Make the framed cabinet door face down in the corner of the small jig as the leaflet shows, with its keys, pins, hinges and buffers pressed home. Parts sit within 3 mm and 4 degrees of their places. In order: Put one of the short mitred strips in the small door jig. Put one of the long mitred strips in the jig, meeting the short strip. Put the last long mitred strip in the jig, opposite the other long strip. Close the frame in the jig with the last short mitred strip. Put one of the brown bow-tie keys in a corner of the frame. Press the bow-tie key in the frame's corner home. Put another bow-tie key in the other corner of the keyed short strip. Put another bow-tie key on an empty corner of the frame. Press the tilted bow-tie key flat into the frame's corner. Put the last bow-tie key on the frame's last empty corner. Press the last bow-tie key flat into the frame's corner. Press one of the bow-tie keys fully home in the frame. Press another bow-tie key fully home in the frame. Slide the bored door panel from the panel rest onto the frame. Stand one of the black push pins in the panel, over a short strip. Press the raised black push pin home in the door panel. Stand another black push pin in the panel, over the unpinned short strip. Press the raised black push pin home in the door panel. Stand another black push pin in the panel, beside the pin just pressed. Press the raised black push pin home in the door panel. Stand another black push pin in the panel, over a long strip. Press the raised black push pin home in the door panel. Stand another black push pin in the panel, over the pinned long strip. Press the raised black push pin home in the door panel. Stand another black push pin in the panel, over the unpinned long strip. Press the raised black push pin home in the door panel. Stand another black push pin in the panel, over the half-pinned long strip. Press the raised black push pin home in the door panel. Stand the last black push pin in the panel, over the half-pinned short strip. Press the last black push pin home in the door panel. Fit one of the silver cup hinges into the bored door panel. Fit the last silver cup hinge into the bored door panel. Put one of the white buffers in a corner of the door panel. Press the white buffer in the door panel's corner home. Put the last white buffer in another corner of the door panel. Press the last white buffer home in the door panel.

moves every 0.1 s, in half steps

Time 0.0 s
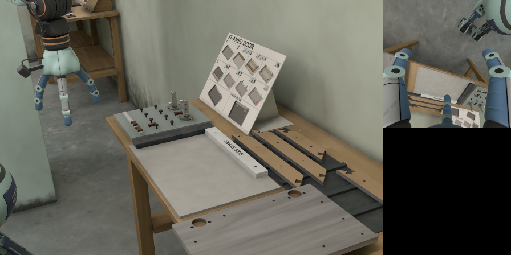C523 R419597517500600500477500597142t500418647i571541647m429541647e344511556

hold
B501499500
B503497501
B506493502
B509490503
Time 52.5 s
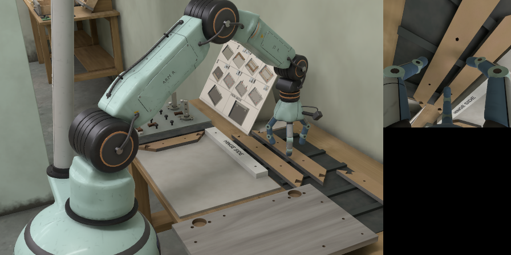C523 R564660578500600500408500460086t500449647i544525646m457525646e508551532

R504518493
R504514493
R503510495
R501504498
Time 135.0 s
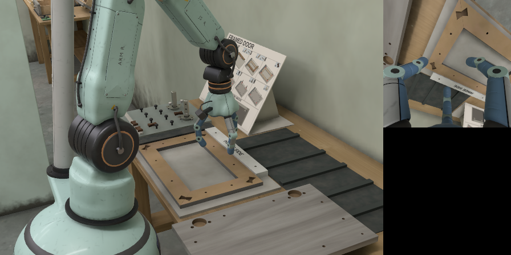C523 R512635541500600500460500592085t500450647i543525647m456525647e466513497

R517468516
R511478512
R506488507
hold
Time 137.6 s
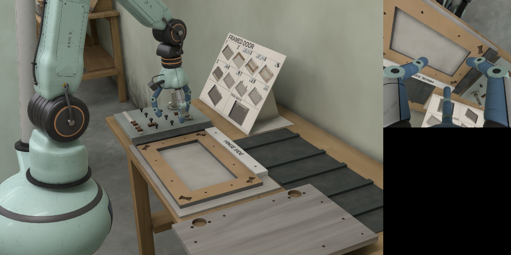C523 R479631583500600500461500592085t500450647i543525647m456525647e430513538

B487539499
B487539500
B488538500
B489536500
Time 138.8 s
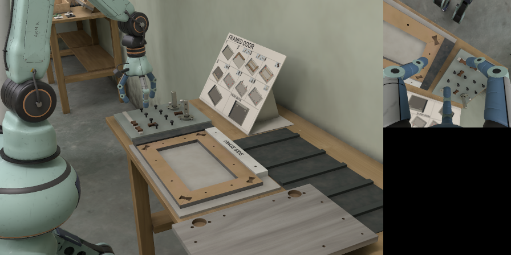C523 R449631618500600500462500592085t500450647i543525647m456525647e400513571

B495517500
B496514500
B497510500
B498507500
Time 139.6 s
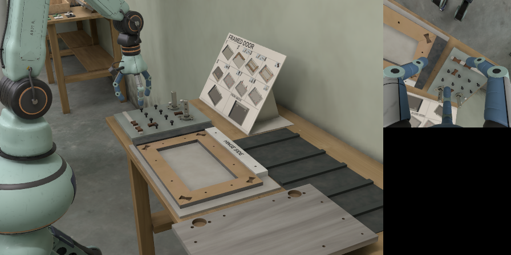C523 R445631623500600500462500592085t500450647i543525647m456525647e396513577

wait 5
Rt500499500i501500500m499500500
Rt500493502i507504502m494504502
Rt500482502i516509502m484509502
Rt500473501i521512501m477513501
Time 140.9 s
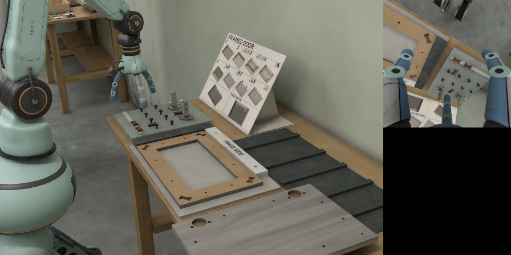C523 R445631623500600500462500592142t500419647i570541647m429541647e396513577

Rt500498499
R499502502t500510500i492495500m508496500
R498506509t500513500i490494500m510494500
R498510517t500512500i490494500m510494500
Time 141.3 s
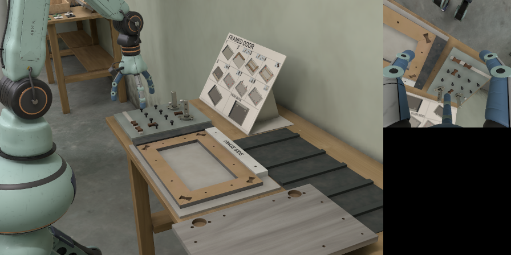C523 R445632623500600500462500592132t500426647i564537647m436537647e396513578

R498516523500498500500t500508500i491495500m509495500
R496522524t500506500i490495500m510495500
R495526522500498500500t500505500i490495500m510495500
R495526520t500505500i491495500m509495500
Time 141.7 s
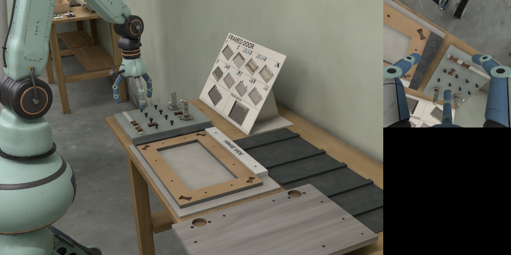C523 R444636628500600500461500592108t500436647i552531647m448531647e400515582

R494526518t500507500i491494500m509494500
R494528518t500508500i491494500m509494500
R496530516t500508500i490494499m510494499
R497530513t500508500i490494495m510494495
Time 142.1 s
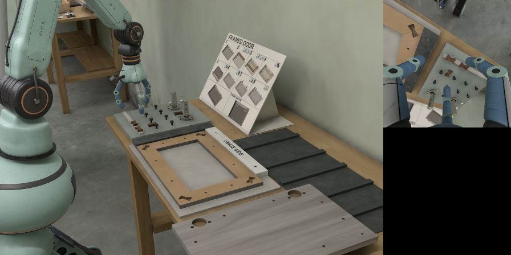C523 R443642632500600500460500592085t500445647i541524647m458524647e403517587

R498528509t500508499i490494490m510494490
R500522506t500508499i489494487m511494487
R499518502t500512494i490495491m510494491
R499512502t500512491i490495495m510495495
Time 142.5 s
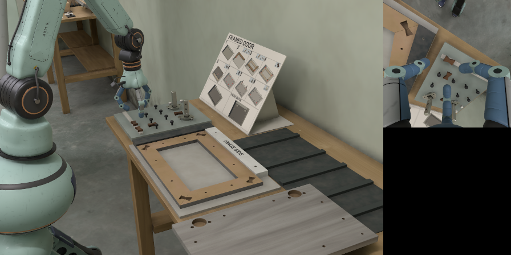C523 R442648634500600500460500592056t500456645i527516634m472516634e406519590

Rt500512489i492495498m508496498
Rt500512491i495497499m505497499
Rt500509495
Rt500507498m501499500
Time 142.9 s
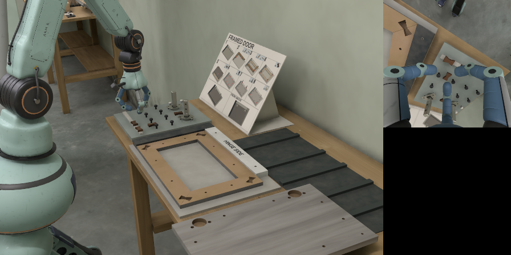C523 R442648634500600500460500592034t500472633i520512632m480512632e407519591

Rt500505499
Rt500497502i499499500
Rt500501500
Rt500502500
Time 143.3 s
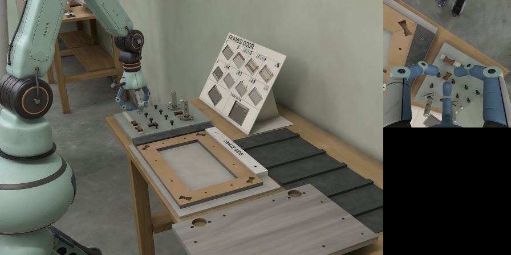C523 R442648634500600500460500592033t500473634i520511632m480512632e406519591

Rt500504499
hold
hold
hold
R500502500500506500500t500497500i503502500m497502500
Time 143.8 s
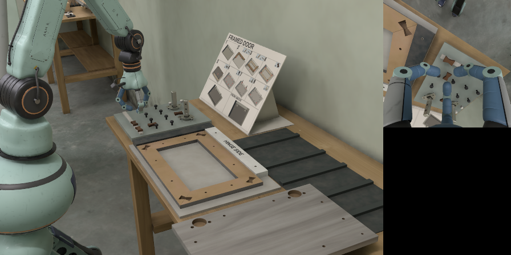C523 R442648634500600500460500592030t500477633i519511632m480512632e406519591

R500504500500514500500
R500506500500522500500i503502500m498501500
R500508500500530500500
R500508502500532500500
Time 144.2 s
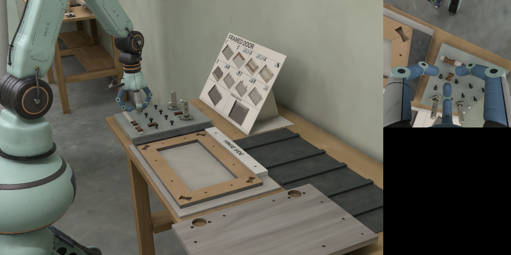C523 R442649634500600500476500597036t500474633i522513632m478513633e407520591

R500506502500532500500
R500506502500532500500
R500508502500534500500
R500508502500534500500
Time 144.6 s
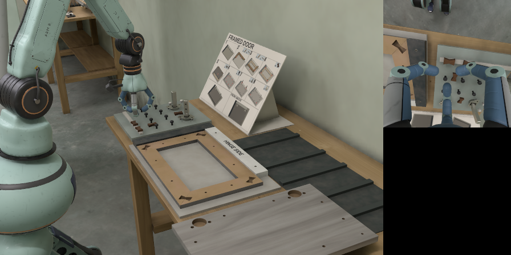C523 R442651634500600500501500600036t500474633i523513632m478513633e408520592

R500506502500532500500
R500506502500532500500
R499506502500532500500
R499506502500532500500
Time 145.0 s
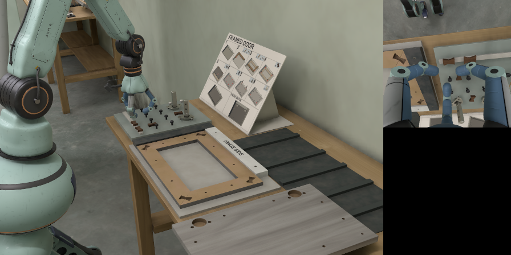C523 R443652635500600500522500598036t500474633i523513632m478513633e409521593

R500506502500532500500
R502506501500532500500
R500506502500532500500
R500506502502532500500
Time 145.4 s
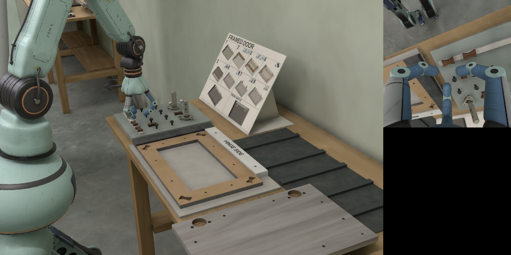C523 R443654635500600500548500588036t500474633i523513632m478513633e410522594

R500506502502534500500
R498508500500532500500
R499508502500532500500
R500508502500532500500
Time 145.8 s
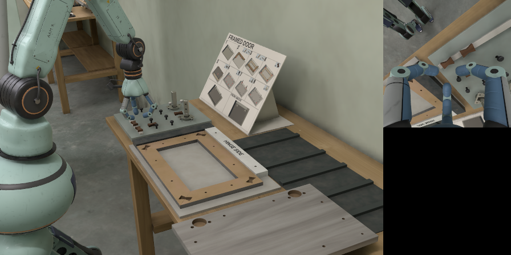C523 R442655636500600500568500573036t500474633i523513632m478513633e410522595

R500506500500532500500
R500506500500532500500
R500506500500532500500
R500506502500530500500
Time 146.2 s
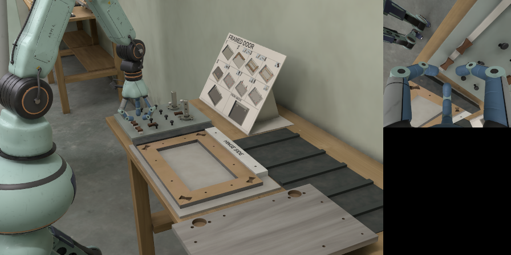C523 R442657636500600500582500557036t500474633i523513632m478513633e411523596

R500506502500526500500
R500506500500520500500
R498504500500512500500
R498502500500506500500
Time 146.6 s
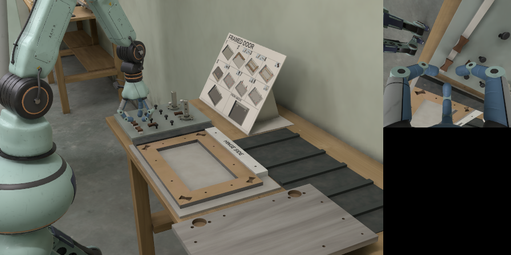C523 R442658636500600500591500541036t500474633i523513632m478513633e412524597

hold
hold
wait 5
R502504500
R502510501
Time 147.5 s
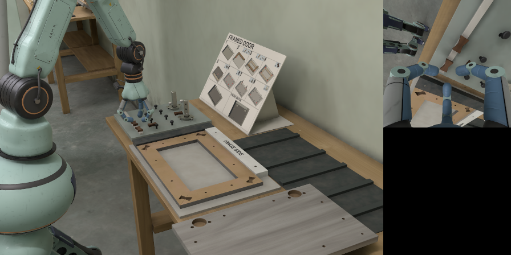C523 R443659636500600500592500540036t500474633i523513632m478513633e412524597

R502516501
R500518502
R502518501
R502518501
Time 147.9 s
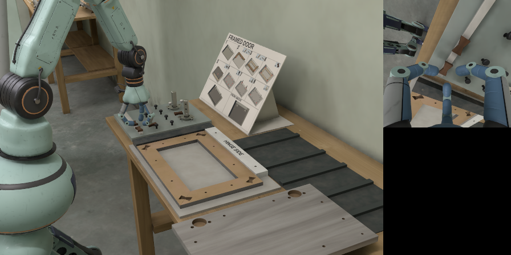C523 R443663636500600500592500540036t500474633i523513632m478513633e414526600

R504514501
R502508500
hold
hold
R500500500
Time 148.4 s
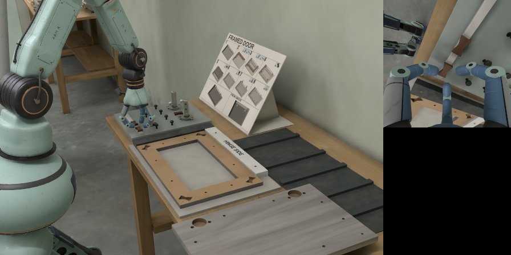C523 R443664636500600500592500540036t500474633i523513632m478513633e415527601

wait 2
R500502500
R500504500
R500506500
R500508500
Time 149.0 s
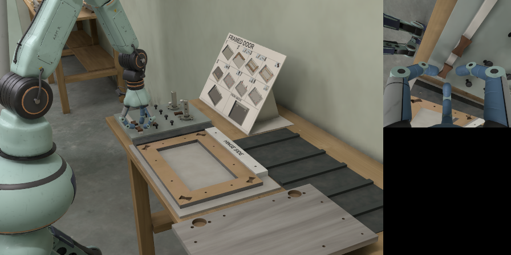C523 R443665636500600500592500540036t500474633i523513632m478513633e416528601

R500508500
R500506500
R500506500
R500508500
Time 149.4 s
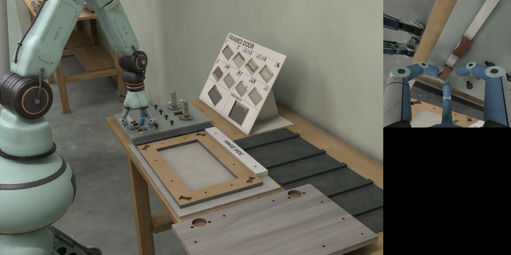C523 R443667636500600500592500540036t500474633i523513632m478513633e417528602

R500508500
R500506500
hold
R500502500
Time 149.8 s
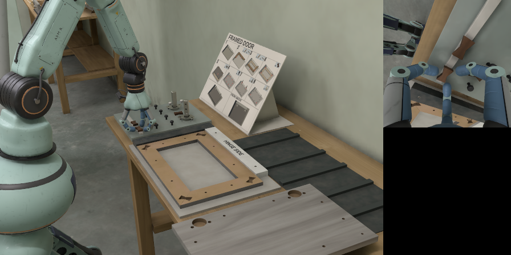C523 R443668636500600500592500540036t500474633i523513632m478513633e417529603

hold
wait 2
Rt500506500i496498500m504498500
hold
Rt500506500i496498500m504498500
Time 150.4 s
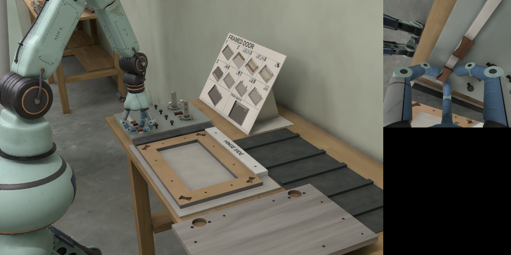C523 R443668636500600500592500540030t500478633i520512633m480512633e417529603

Rt500504500i496497500m504497500
Ri496497500m504497500
Rt500498500i496497500m504497500
Rt500500498i498499498m502499498
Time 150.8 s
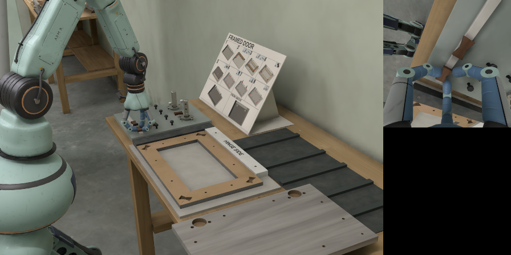C523 R443668636500600500592500540022t500480633i517510633m484509633e417529603

Rt500503497i497498497m503498497
hold
Rt500504499i498498499m502498499
hold
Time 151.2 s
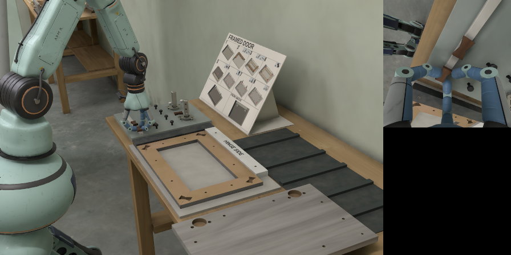C523 R443668636500600500592500540019t500481632i514510631m487508630e417529603

Ri498497499m502499500
Ri498498499m501499500
Ri499498500
Rm499499500
Rt500502499
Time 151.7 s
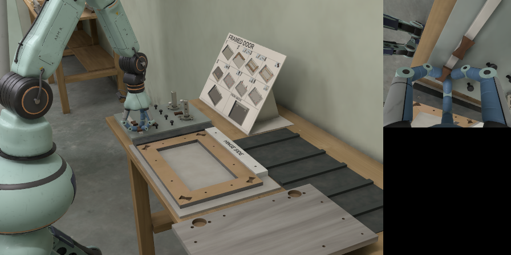C523 R443668636500600500592500540017t500481633i513509631m488508631e417529603

hold
hold
R500498500
R500494500
R500490500
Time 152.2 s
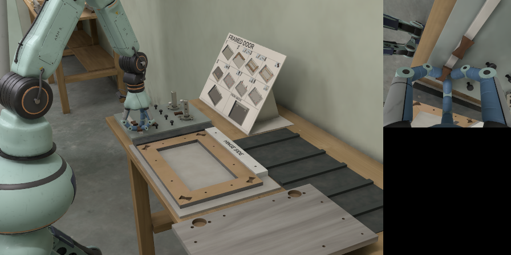C523 R443667636500600500592500540017t500481633i513509631m487508631e417529602

R500488500t500504498i499498499m501499500
R500486500
R500486500
R500486500
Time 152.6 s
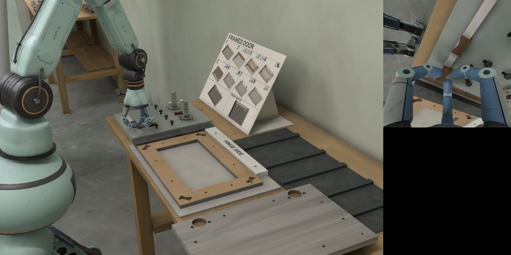C523 R443665636500600500592500540016t500482633i513509631m488508631e416527601

R500488500
R500490500
R500494500
hold
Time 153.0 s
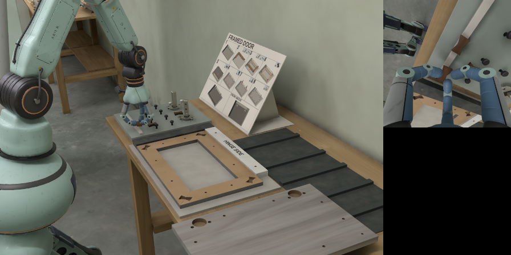C523 R443662636500600500592500540016t500482633i512509631m488508631e414526600

hold
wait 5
R507486496500498500500
R514474490500494500500
R520470482500490500500
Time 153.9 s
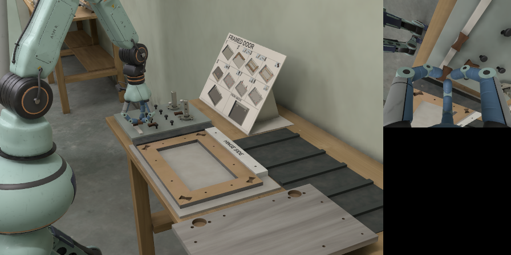C523 R444660636500600500591500541016t500482633i512509631m488508631e413525598

R530474478500488500500
R537482476500484500500
R543492475500480500500
R549498475498478500500
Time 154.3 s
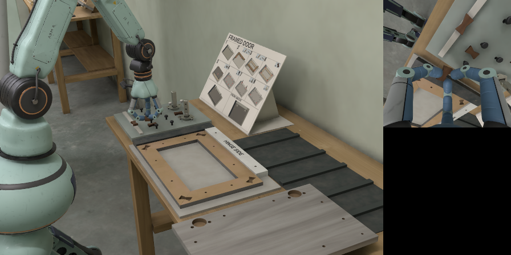C523 R452655630500600501585500553016t500482633i512509631m488508631e414523593

R556500476498478499500
R557500473500478498500
R560500475500478500500
R561500479500478500500
